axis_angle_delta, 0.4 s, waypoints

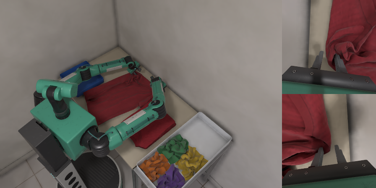R 816 -170 28, 36 -7 -93, 91 -19 37, 35. L 868 135 29, 41 -9 -91, -89 19 -42, 34. Base. Camera -226 -774 1543, 48 38 -79, 62 -78 0

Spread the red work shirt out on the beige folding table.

right position: -0.1 0.1 0.0; rotation: -0.17 -0.33 -0.93 0.1
left position: 0.0 0.0 -0.1; gripper: 3.5
base: 0.0 0.0 0.0
